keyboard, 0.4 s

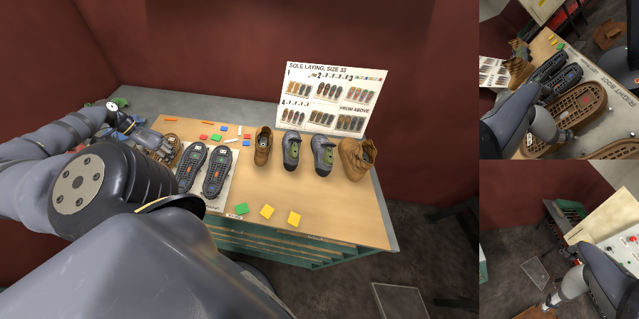R 561 279 -106, 0 100 0, 94 0 34, 96, tips 15 -12 123, 21 106 124, 4 106 125, -13 107 122, -28 104 102. L -318 553 418, -1 100 3, -97 -1 24, 72, tips 15 -6 125, 21 -93 127, 4 -94 125, -12 -96 121, -28 -92 108. Base. Head 45 53. Camera 642, 0 80 60, 100 0 0

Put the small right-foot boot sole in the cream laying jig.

L> f9 x15
